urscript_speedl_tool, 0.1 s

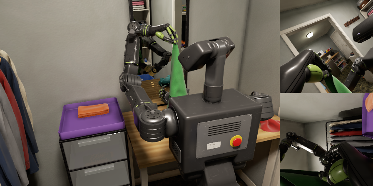R 129 459 1100, -20 -77 -61, -95 0 31, 33, tips 15 23 124, 21 70 126, 4 71 125, -13 71 122, -28 73 109. L 153 192 1039, 65 70 -30, -64 72 29, 0, tips 12 -46 124, 21 -50 126, 1 -50 126, -12 -47 122, -28 -49 110. Base. Camera 1580, -2 40 92, 100 6 0

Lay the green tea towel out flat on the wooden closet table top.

speedl(in_tool([-0.002, -0.005, 0.034, 0.00, 0.00, 0.00]), a=5) # right
rq_move(168) # right
set_thumb([0.000, 0.000, 0.000]) # right
set_index([0.000, 0.000, 0.000]) # right
set_middle([0.000, 0.000, 0.000]) # right
set_ring([0.000, 0.000, 0.000]) # right
set_little([0.000, 0.000, 0.000]) # right
speedl(in_tool([0.000, 0.000, 0.000, 0.00, 0.00, 0.00]), a=5) # left
rq_move(255) # left
set_thumb([0.000, 0.000, 0.000]) # left
set_index([0.000, 0.000, 0.000]) # left
set_middle([0.000, 0.000, 0.000]) # left
set_ring([0.000, 0.000, 0.000]) # left
set_little([0.000, 0.000, 0.000]) # left
set_base([0.000, 0.000, 0.00])
